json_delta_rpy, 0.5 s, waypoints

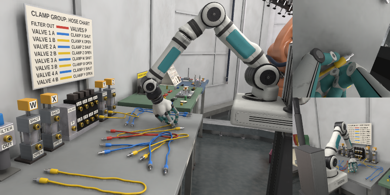R 456 84 20, -33 -43 -84, -91 37 17, 26, tips 0 -18 146, -20 7 93, 12 16 147, -14 20 147, 12 4 124. Base. Camera 123 1132 393, 40 -89 -22, -91 -42 1

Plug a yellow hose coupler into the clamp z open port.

{"arm": {"position": {"x": -0.1, "y": -0.1, "z": 0.1}, "grip": 0.11, "thumb": {"thumb_x": 0.0, "thumb_y": -0.1, "thumb_z": 0.1}, "index": {"index_x": 0.0, "index_y": -0.1, "index_z": 0.9}, "middle": {"middle_x": 0.3, "middle_y": 0.2, "middle_z": 0.1}, "ring": {"ring_x": 8.6, "ring_y": -11.9, "ring_z": -0.1}, "little": {"little_x": 0.4, "little_y": -0.4, "little_z": -0.3}}, "base": {"forward": -0.2, "left": -0.1, "turn_left": 0.0}}
